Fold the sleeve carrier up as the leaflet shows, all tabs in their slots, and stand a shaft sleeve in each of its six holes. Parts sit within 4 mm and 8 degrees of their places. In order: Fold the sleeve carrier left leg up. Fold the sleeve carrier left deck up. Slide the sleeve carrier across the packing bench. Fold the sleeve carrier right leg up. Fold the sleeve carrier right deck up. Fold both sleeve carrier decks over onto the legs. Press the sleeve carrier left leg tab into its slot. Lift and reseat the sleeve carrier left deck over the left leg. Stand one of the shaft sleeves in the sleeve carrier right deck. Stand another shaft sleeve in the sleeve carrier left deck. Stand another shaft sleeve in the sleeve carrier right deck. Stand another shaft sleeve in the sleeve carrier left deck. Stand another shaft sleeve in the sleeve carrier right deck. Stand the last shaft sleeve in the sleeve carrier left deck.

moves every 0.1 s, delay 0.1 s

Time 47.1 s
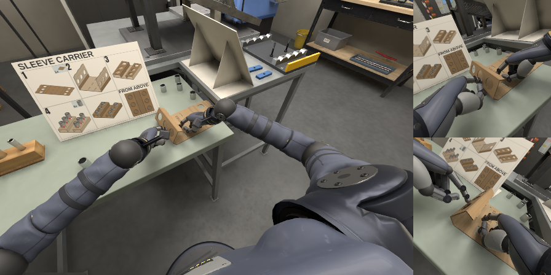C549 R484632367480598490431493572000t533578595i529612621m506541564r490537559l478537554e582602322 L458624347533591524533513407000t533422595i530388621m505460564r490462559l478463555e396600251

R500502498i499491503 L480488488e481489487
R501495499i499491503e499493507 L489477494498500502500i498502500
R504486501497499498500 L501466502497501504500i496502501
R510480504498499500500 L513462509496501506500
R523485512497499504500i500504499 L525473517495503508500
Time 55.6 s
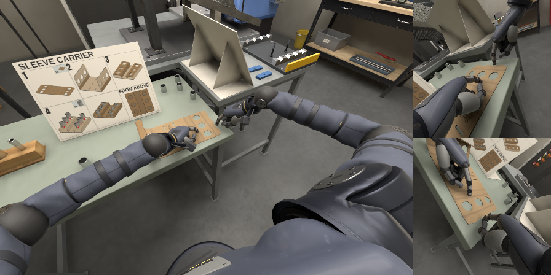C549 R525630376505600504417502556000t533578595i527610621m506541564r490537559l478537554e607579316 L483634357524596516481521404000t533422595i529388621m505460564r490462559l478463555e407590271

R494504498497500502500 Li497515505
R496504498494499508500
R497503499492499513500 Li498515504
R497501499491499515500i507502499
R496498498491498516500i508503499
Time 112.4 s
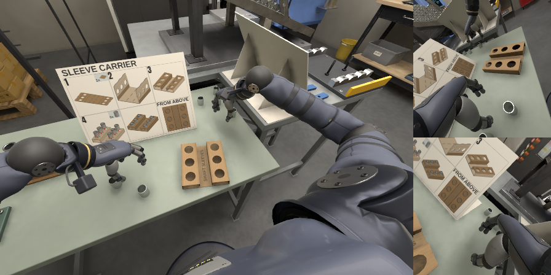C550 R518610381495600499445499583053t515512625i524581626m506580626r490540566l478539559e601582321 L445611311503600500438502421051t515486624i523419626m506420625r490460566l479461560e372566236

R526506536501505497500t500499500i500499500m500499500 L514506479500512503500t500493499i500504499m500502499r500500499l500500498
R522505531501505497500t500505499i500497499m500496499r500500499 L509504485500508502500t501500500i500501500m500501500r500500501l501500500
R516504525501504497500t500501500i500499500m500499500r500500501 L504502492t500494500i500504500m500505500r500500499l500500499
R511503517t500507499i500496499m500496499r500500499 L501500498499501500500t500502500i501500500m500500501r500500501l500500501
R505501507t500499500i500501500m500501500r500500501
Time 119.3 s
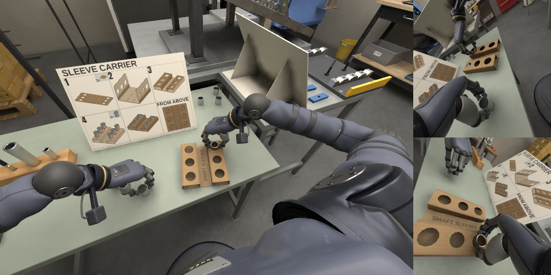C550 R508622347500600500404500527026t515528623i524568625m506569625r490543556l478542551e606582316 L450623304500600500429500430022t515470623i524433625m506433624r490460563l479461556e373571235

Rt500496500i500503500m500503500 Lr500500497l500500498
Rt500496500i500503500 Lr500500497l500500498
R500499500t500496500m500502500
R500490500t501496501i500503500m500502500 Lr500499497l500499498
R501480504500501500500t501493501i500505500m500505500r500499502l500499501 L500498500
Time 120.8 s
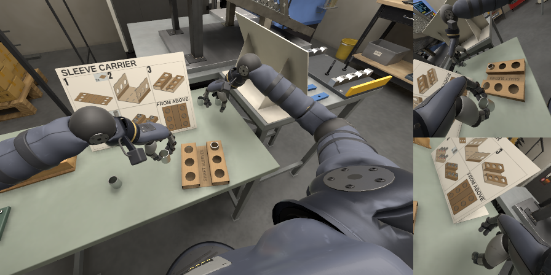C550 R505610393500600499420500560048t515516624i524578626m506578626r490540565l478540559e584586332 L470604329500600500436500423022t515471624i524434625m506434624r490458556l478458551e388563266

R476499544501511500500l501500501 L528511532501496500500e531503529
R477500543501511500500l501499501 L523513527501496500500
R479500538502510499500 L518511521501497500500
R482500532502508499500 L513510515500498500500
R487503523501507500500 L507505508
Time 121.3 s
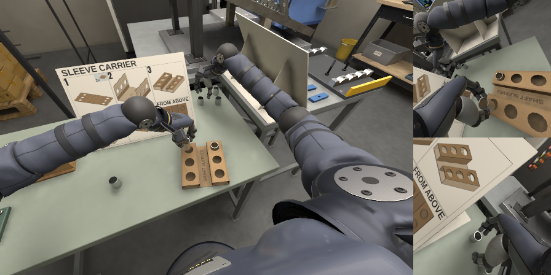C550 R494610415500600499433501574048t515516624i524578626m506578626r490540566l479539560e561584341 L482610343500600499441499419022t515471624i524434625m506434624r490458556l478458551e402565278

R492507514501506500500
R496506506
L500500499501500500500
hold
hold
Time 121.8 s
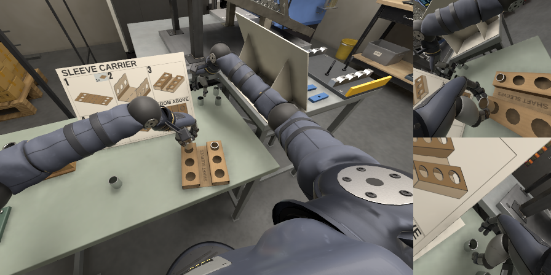C550 R491613418500600499437501577048t515516624i524578626m506578626r490540566l479539560e557584342 L483611343500600500441500419022t515471624i524434625m506434624r490458556l478458551e403566278

R501509500 L499506500
R500518500501500500500t500501500i500499500m501499500 L499512500
R500520500t500505500i500497500m500497499l500500499 L499513500
R500516500t500503500i500496500m500496500 L500512499
R500512500t500504500i500498500m500498500 L500512499
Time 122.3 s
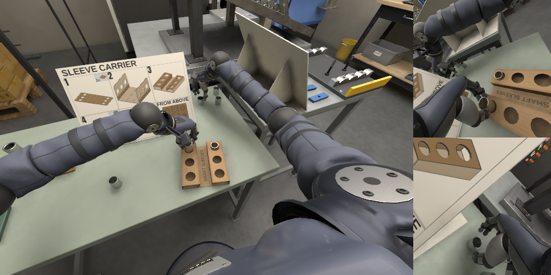C550 R492620419500600500437500577042t515519624i524576626m506575625r490540566l479539559e557587340 L483616343500600500441500419022t515471624i524434625m506434624r490458556l478458551e403569277

R499507500t501508499i500495499m500495499r500500498l500501498 L500512500
R500504499t500506500i500493500m500493500r500500501l500500501 L500511500
Rt500510500i500488500m500488500r500500501l500500501 L500508500
Rt499509500i500489500m500489500 L500505500
Rt500503499i500499499m500499499 L500503499t502489497i499506498m500505499r500499500
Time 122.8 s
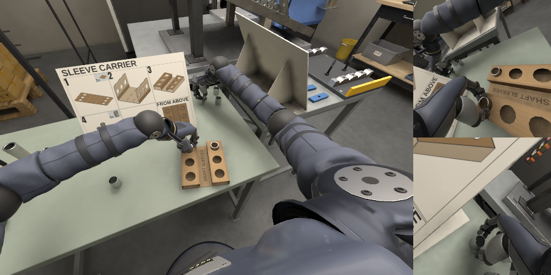C550 R492623419500600500437500577024t515527625i524566626m506565626r490540566l479539560e557588340 L483621343500600500441500419022t515471624i524434625m506434624r490458556l478458551e403572277

Rt501509498i499498499m500499498r500500497l500501498 L500502499t501496499i500502499m500502499r500499500
Rt502516495i499496498m500496497l501500497 Lt500501500i500499500m500499500r500501500
Ri499493498m500494497r500500497l501501497 Lt500502500i500498500m500498500r500501500
Rt501515496i499491498m500491498r500500497l501501498 Lt500504500i500497500m500497500
Rt501514496m500491497r500500497l501500498 Lt500504500i500495500m500496500
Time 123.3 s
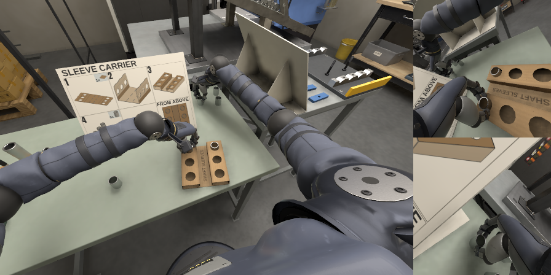C550 R492623419500600500437500577022t516529624i524567625m506566625r490540563l479540556e557588340 L483621343500600500441500419026t515473624i524432625m506431625r490458556l478458551e403572277

Rr500500497l500500498 Lt500504500
Rr500500497l500500498 Lt500504501i500496501m500499500
L500500500t500504501i500496501
Rr500501497l500501498 L499491499
R499498500 L496481498500499500500t500507500i500493500m500497500r500500502l500501501
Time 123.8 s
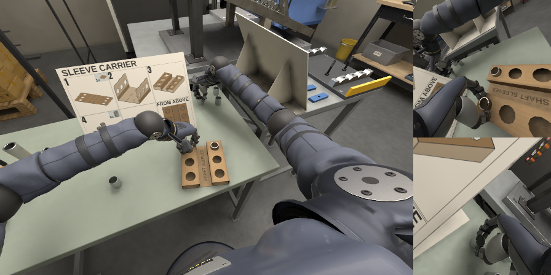C550 R492623419500600500437500577022t515529624i524566625m506565625r491541559l479540553e557588340 L483620343500600500441500419035t515478624i524427626m506429625r490458556l478458551e403571277

R500488500 L483477491500495500500t500507500i500494500m500493500r500500504l500501503e483485492
R501477498r499501499l500501498 L469480483500492499500i500496500r500501503l501502506e473488482
R504470490500497500500 L460487478500490500500r500501506e468493474
R510471481500493500500 L457492476500489500500e467495469
R518479470500488500500r500501499 L456494476499489500500r500501504l500500502
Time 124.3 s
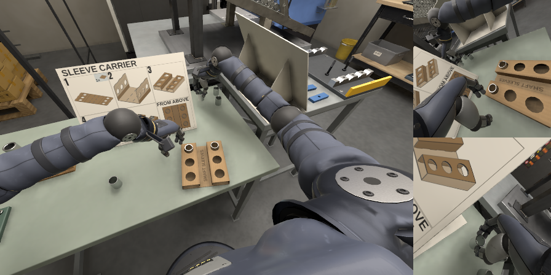C550 R494611415500600501433500574022t515529624i524566625m506565625r490542557l478542551e562585340 L466611334500600501454501411048t515484624i524422626m506422625r490459563l479461557e389566266

R524487461499484500500 L456497477499488500500r500500502l500500502
R526491456499483500500 L456499476499488500500r500500502
R524491454499483500500 L456501476500489500500l500500502
R520492452499483500500e541494482 L456502476500489500500e478496459
R516494452499483500500 L457503477499489500500r500500501e481494459
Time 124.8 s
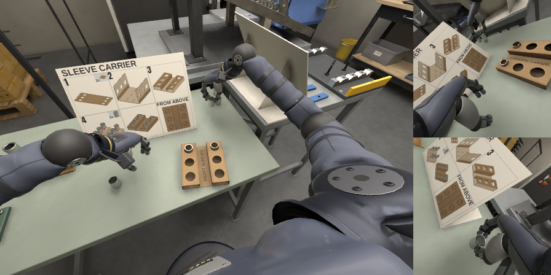C550 R506605391500600501414499550022t515529624i524566625m506565625r490543556l478542551e585585332 L442611321501600501475501403048t515485624i524422626m506422625r490460566l478461559e375565243

R512496452499483500500 L462503480499491500500
R507498453499482500500 L468504483500492501500
R503499451499482500500 L475504487500493501500
R500500449499482500500 L481503490499495500500
R498500448499482500500 L489501494
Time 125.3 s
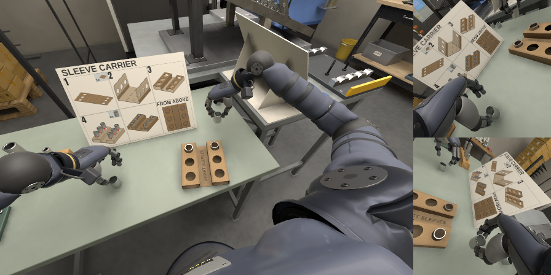C550 R510604364500600501402500519022t515529624i524566625m506565625r490543556l478542551e599581324 L425612312500600500490500401048t515485624i524422626m506422625r490460566l478461560e369564226

R498501448499482500500
R498501449499483500500
R498501451499483500500
R498504459499485500500
R498508469499487500500
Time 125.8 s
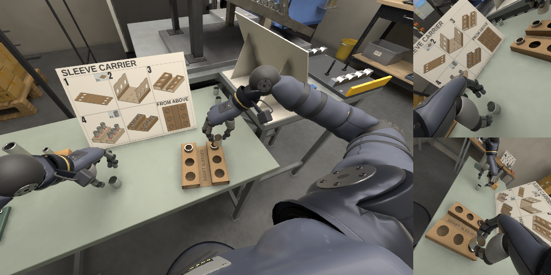C550 R509605338500600501401500488022t515529624i524566625m506565625r490543556l478542551e605578319 L424612311500600500490500401048t515485624i524422626m506422625r490460566l478461560e369564226

R499514482499489500500
R499518494499492500500
R500512499499496500500
R500504500
hold
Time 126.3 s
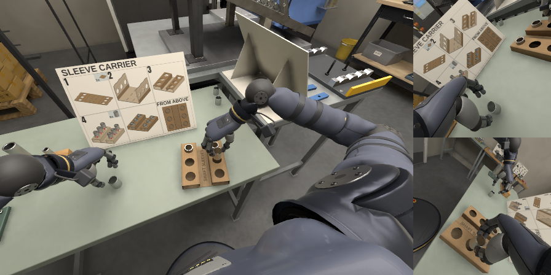C550 R509611333500600500403500476022t515529624i524566625m506565625r490543556l478542551e605580318 L424612311500600500490500401048t515485624i524422626m506422625r490460566l478461560e369564225

hold
hold
hold
R500505500 L501510500
R501511500500499500500t502515496m499493498 L501519499t500499500i500501500
R501513500 L500520499t501495500i500503500m500502500r500500499
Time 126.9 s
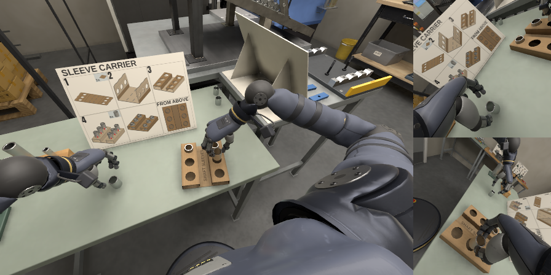C550 R509613333500600500403500475022t516529624i524566625m506565625r490543556l478542551e605581318 L425617311500600500490500401048t515485624i524422626m506422625r490460566l478461560e369566225

R500512500 L500516500501499500500t500496500i500504500r499500500
R500512500 L500512500t500497500i500502500m500501500r499500500
R500512500 L500508500t500492499i499504500m500504500r500500498l501500498
R500510500 Lt500493500i500507500m500506501r501500500l501500500
R500508500 Lt500489500i500513500m500511501
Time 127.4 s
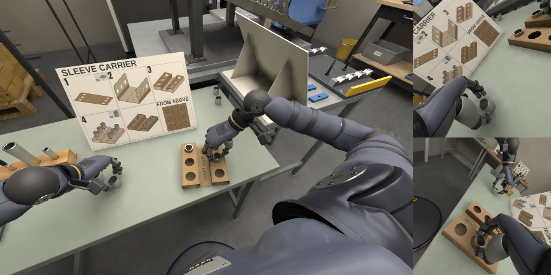C550 R509620333500600500403500475022t516529624i524566625m506565625r490543556l478542551e605583316 L425622311500600500491501400034t515476624i523428626m506427625r490460565l479461559e370569225

R500506500 Lt500491500i500512500m500511500r500500501l500500501
R500503500t501511497i499493498m500495498 Lt500497500i500506500m500506500
R500502500t500504499i500498499m500498499 Lt501497499m500502499
Rt500499500i500501500m500501500 L500501500t501490497i499506498m500503498r500500499l500500499
Rt500498500i500503500m500502500 Lt502483495i498508497m500506497r500500497l501500497
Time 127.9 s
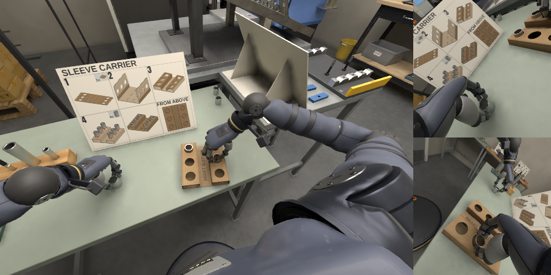C550 R509621334500600500403500475023t516528624i524567625m506566625r490543556l478542551e605583316 L425622311500600501491501400024t515474625i524435626m506434626r490460566l479461559e370569225

Rt500497500i500503500m500503500 Lt502481494i498509497m499507497
Rt500495500i500505500m500504500 Lt502481495i498510497m499508497r500500497
Rt499493500i500505500m500506500r500500503l500498504 Lt502482495r500500497l501500498
Rt499492501i499505500m501506500r500499504l500499503 Li499511497l500500498
R501499500t499493501m501505500r500498507l501498506 Lr500500497l500500498
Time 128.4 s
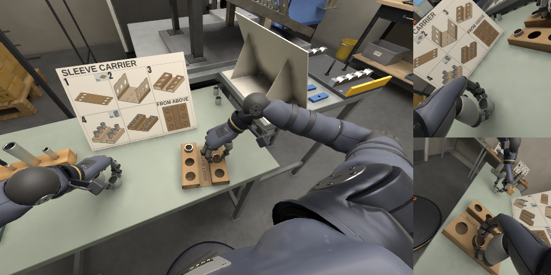C550 R509621333500600500403500475034t515522624i524571625m506572625r490542559l478540553e605583316 L425622311500600501491501400023t515472624i524435626m506434625r490460561l479461555e370569225

R501490500t499497501i499504501r500499504l500499503 Lr500500497l500500498
R500479503500501500500t500496500i500506500m500505500r500501503l500500503 L500498500
R500479515500507500500t500496500r500500502l500500502 L500488499r500499497l500499498
R502485528500513500500i500503500r500500502 L502477500500501500500e498487503
R503490536500516500500 L515473505500503500500e501487516
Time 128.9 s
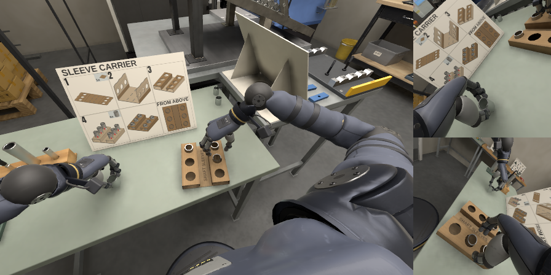C550 R510613340500600500401500485048t515516624i524579625m506578625r490541564l478540558e605581318 L425617311500600501490501401022t515472624i525435626m506435625r490459557l479460552e370566225

R503493541500518500500r500500502l501500501 L530475510500505501500r499499499l500499499e505491530
R502494544500518501500r500499501 L542485513500507500500
R502495544500518501500r500499501l500500501 L548494515500508500500
R502497542501519500500 L547498514500510500500r500498499l500499499
R503498540501519499500 L542499512500512500500
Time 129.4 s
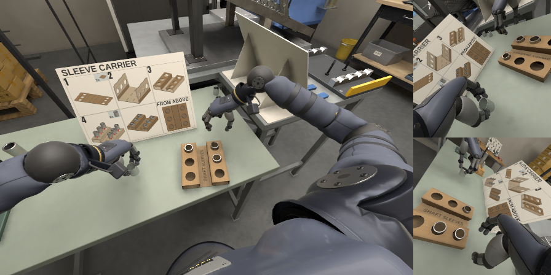C550 R510610363499600500402500520049t515515624i523579625m506578625r490540566l478539559e600582322 L447610318500600500476500403022t515472624i525435626m506435625r490458556l478459551e376566246

R503498539501518500500 L535499510500515500500
R502499540501518500500 L531499509500517500500
R502500541500518500500 L530500509500518500500e513495522
R502501540500518500500 L531500509500519499500
R502501540501519500500 L532499510500518499500
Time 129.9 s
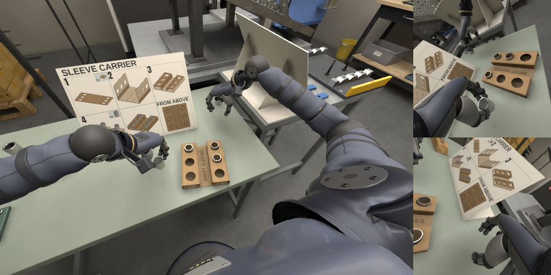C550 R512610386499600499415500552049t515515624i523579625m506578625r490540566l478539559e592585327 L465610324500600500446500416022t515472624i525435626m506435625r490457556l478458551e384565260

R502501541501519500500 L532499509500518500500
R502502542501518499500 L532500509501519500500
R502502542501518499500 L531500509501518499500
R502503541501518500500 L526501508500515499500
R502503537501516500500 L520501506500513500500
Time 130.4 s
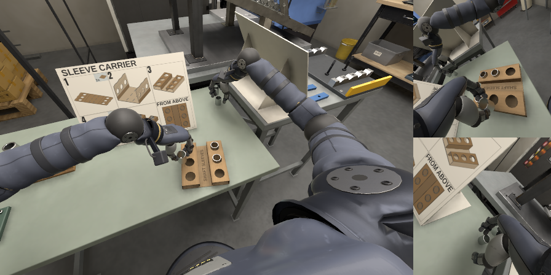C550 R513611409499600499438500578049t515515624i523579625m506578625r490540566l478539559e580586334 L482610329500600500422500438022t515472624i525435626m506435625r490457556l478458551e395566272

R502502530501513500500 L511500503
R501501523501510500500 L503500500500502500500
R500501512501506499500
hold
hold
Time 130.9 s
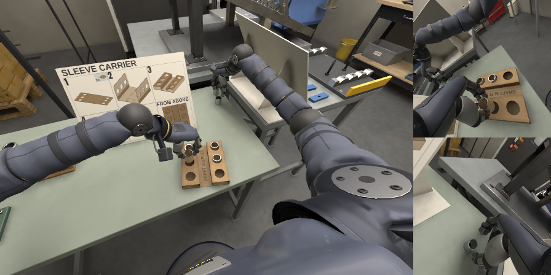C550 R513612419500600500451500587049t515515624i523579625m506578625r490540566l478539559e573585337 L485611330500600500417500444022t515472624i525435626m506435625r490457556l478458551e398566274

L500499500
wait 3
L499499500
Lt501482495m501507498
L499500500
hold
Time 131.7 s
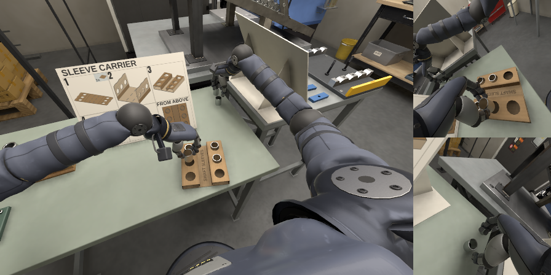C550 R513612419500600500451500587049t515515624i523579625m506578625r490540566l478539559e573585337 L484610330500600500418500443022t515472624i525435626m506434625r490457556l478458551e397566274

hold
R500509500 L501506499
R500519500t500501500 L501512498
R499520500t500506500i500497500m500498500 L501513499
R499516500t500504500m500497500 L500512500
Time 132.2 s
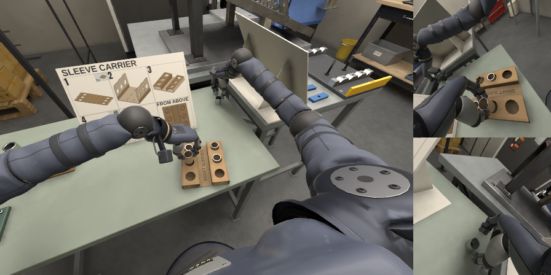C550 R513618419500600500451500587048t515516624i523579625m506578625r490540566l478539559e573587336 L484614330500600500418500443022t514472624i525435626m507434626r490457556l478458551e397568273

R500512499i500498500m500498500 L500512499
R501507499t501508499i500496500m500496500r500500498l501500498 L500512499t503483495i497511496
R500503500t500507500i500493500m500494500r500500501l501500500 L500511500
Rt500511500i500488500m500489500r500500501 L500508500
R500500500t499509500i500488500m500489500r500500501 L500505500e499500499
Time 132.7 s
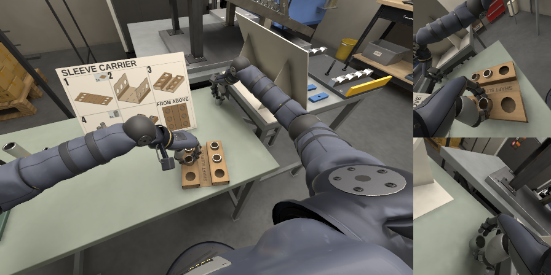C550 R513622419500600500451500587032t515525624i523571626m506572625r490540566l479539559e572589336 L484620330500600500418500443022t515472624i524435625m507434626r490457556l478458551e398572273

Rt500501500i500499500m500499500 L500503500t502487497i499509498m500505498e499500499
Rt501507498i500498499m500498499r500500498l500500499 L499502500500500500500t500495499i500503500m500502500e499500499
Rt502515495i499496498m500496497r500500497l500500497 Lt500501500i500499500m500499500e499501499
Rt502516495i499493498m500493497r500500497 L500503499500500500500t500502500i500497500m500497500
Rt501516495i499491497m500491497r500500497 Lt500502500i500496500m500496500
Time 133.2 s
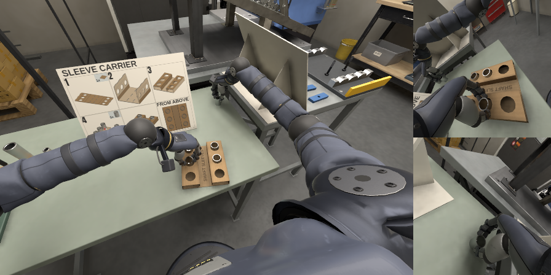C550 R513623419500600500451500587023t516530624i524567625m506568625r490540564l479539557e573589336 L484621330500600500418500443025t515474624i524435626m507434626r490457556l478458551e398572273

Rr500500497l501501498 Lt500504500i500495500m500495500
Rr500500497l501501498 Lt500506500i500493500m500494500r500502504l500502504
Rr500500497l500501498 Lt501507500i499493500l500501503
Li499493500m500496500r500502507l501502506
Rr500501497l500500498 Lt501505500r500500504l501500503
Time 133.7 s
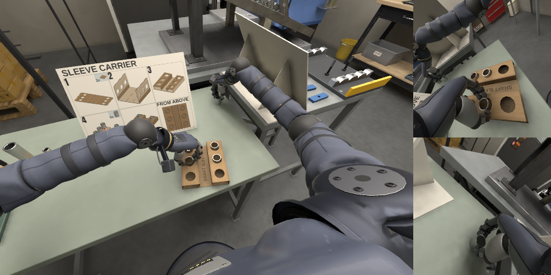C550 R513622419500600500451500587022t515530624i524566625m507567625r490540560l479541554e573589336 L485621330500600501418500443035t515478624i523428625m507428625r490459559l478459554e398572273

L499500500m499498500r500500504l500500503
L499491499t500502500i501500500m499499500r500501504l500501503
R500498500r499501498l500501498 L496480498t500494500i500502500m500502500r500501503
R500488500 L482479492500496500500t501487499i500506500m500506499r500500499l501500500
R500477498 L468484485500492500500t500499500i500502500m500502500r500500501l501500501
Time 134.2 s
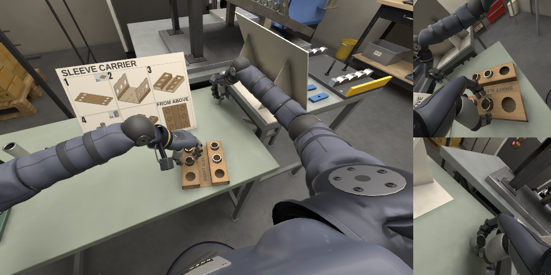C550 R513622419500600500451500587022t515530624i524566625m507567625r490541557l479541552e573589335 L484617329500600500418500443039t515480624i524426625m506426625r490460566l478461559e397570272

R499472491500497500500r500502499 L458489481500490500500r500500501e468491469
R498473484500493500500 L454492479500490500500t499506501m500498501e467492463
R499481477500488500500 L453494479500489500500e469494459
R500490471500484500500 L454494479499489500500e472494457
R499494467500482500500 L454494479499489500500e475493455
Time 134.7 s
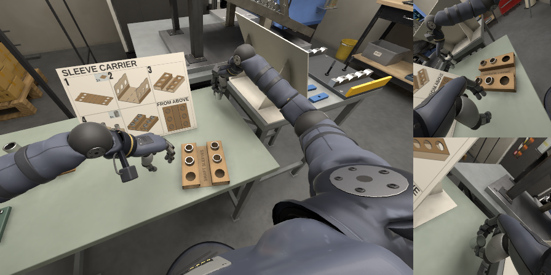C550 R513610413500600500442500582022t515530624i524566625m507567625r490543555l478542551e577585336 L462611319500600501429501429036t515479624i523428625m506428625r490460566l479461560e380565254

R499494466500482501500 L454494479499489500500e478490454
R499494466499482500500 L454494479500490500500
R499494465499482500500t503515496 L454494479500490500500
R498494464499482500500 L453494479499489500500
R498495463499482500500 L454494480499489500500
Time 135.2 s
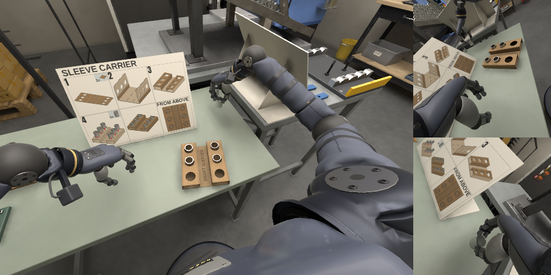C550 R513607394500600501418500558022t515530624i524566625m507567625r490543555l478542551e588584330 L436608307501600501445501416036t515479624i524428625m506428625r490460566l479461560e369561227

R499496463499482500500 L457494481499490501500
R499497463499482500500 L460494483500491501500
R499497466499482501500 L466495485500492500500
R499498469500482501500 L474497488500494500500
R499499469500482500500 L485498494
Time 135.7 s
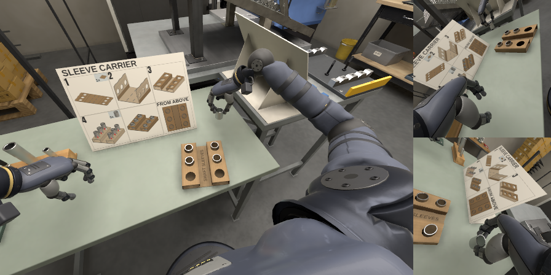C550 R512604373500600501403499523022t516529624i524566625m507567625r490543555l478542551e597582325 L412604296500600501463501407036t515479624i524428625m506428625r490460566l479461560e368556201

R499499468499482500500 L495500499499499500500
R499500467499482500500t501516495i498492498
R499500467499482500500 L501500500
R499500466499482500500
R499499465500482500500
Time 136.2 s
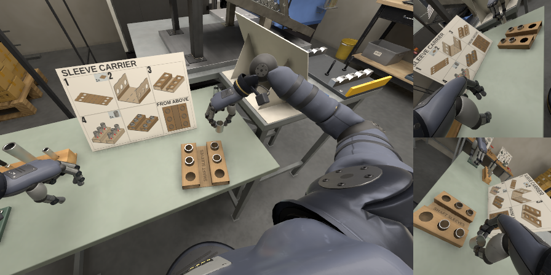C550 R512604354500600500401500489022t516529624i523566625m507567625r490543555l478542551e600581322 L410604295500600500465500406036t515479624i524428625m506428625r490460566l479461560e368556200

R498500465500482500500
R498500466499482500500
R499500466499482500500
R499500466500482499500
R499500465500482500500
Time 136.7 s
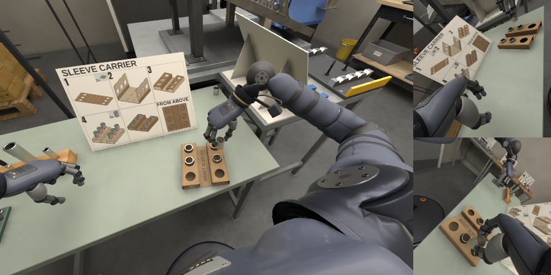C550 R511604335500600501410500456022t516529624i523566625m507567625r490543555l478542551e600582322 L410604295500600500465500406036t515479624i524428625m506428625r490460566l479461560e368556200

R499500466499483500500
R499504471499483500500t500516495i499492498
R499508478500484500500
R499514488500486500500
R500517496499489500500
